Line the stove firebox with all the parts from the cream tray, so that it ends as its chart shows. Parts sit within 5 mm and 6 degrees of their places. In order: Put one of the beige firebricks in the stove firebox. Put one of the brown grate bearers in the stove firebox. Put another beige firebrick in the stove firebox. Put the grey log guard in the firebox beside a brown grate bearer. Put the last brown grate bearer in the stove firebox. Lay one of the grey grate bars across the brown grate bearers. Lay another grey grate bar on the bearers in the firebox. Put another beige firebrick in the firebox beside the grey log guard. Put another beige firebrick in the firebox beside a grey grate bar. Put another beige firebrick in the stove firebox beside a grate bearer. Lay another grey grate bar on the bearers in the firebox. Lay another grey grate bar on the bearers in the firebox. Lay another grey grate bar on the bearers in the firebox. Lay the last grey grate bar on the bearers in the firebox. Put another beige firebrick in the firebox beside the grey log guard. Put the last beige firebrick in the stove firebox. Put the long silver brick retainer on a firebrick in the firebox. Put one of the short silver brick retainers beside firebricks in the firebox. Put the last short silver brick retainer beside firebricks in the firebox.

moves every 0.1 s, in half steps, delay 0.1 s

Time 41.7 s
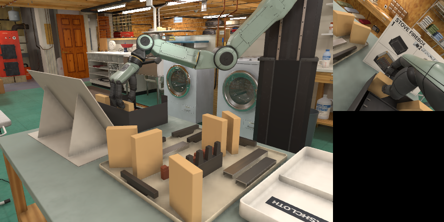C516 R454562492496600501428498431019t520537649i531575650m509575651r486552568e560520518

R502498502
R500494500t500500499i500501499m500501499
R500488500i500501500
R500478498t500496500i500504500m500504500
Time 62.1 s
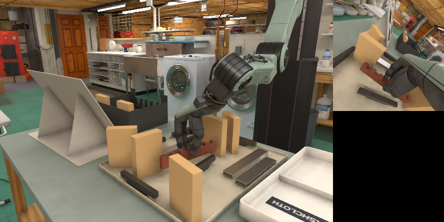C516 R513576413500600500440500580008t520542648i530570650m508569650r486550570e586517461

R498468502500494500500t503530487r500501499
R496438504500486502500
R492424510500476504500
R490420516502468504500
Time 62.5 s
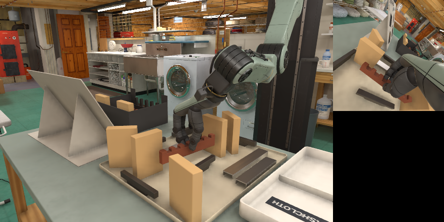C516 R512570413499600500436500576008t520542648i530570650m508569650r486551568e587518462

R486420522502464504500
R479426536500460506500
R473432552500458506500
R465448577502458506500t502529487
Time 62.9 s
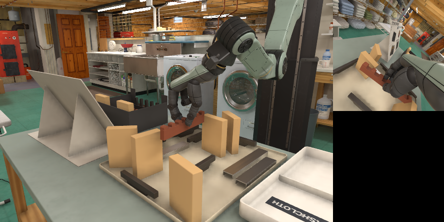C516 R509554418496600500417497556008t520542648i530570650m508569650r486551568e589525469

R454466599500458506500
R448484613500458506500
R444492617500460506500
R446498617500464506500
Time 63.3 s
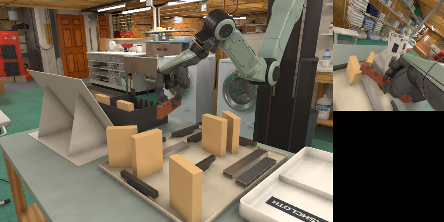C516 R498546438492600498404493526008t520542648i530569650m508569650r486551568e590533486

R448500613500466506500
R448502611500466506500
R448500611500466506500
R446502611500466506500
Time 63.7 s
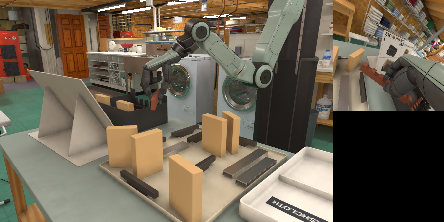C516 R486547463489599496401489498008t520542648i530569650m508569650r486551568e589538502

R446504611498466506500
R446506613498466506500
R444508615498466506500
R442512609498466506500
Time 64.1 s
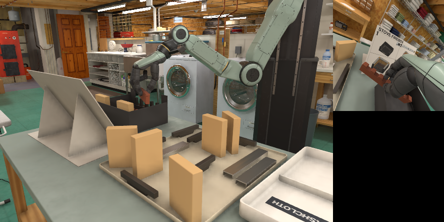C516 R473549488487599491405485472008t520542648i530569650m508569650r486551568e584537515

R442514599498468506500t501529488
R445518585498470504500
R451526563498474504500
R457532545498478504500
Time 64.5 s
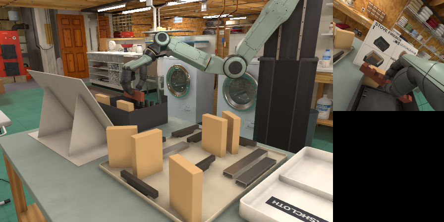C516 R460553510487598486416482449008t519542648i530569650m508569650r486551568e571529527

R463540531500480504500
R472548518500482504500
R480558504500484504500
R484560498500486504500
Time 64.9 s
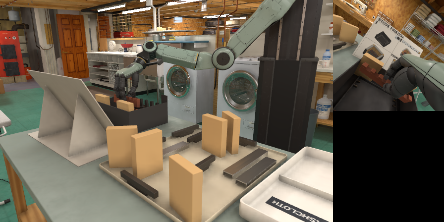C516 R451563518487598483426479436008t519542648i530569650m508569650r486551568e562521533

R490556496500490502500
R498544494500494502500
R502522494
hold
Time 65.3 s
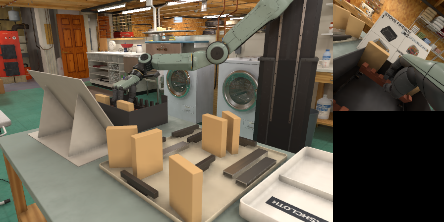C516 R448576517487597481432477431008t519542648i530569650m508569650r486551568e556516535

hold
hold
hold
hold
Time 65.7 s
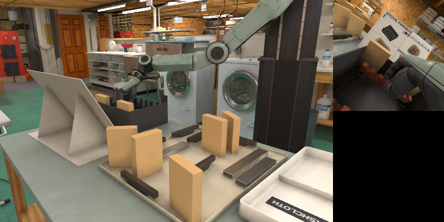C516 R448577517486597481432477430008t519542648i530569650m508569650r486551568e556516535

R502494500
R502492500
hold
R502494500
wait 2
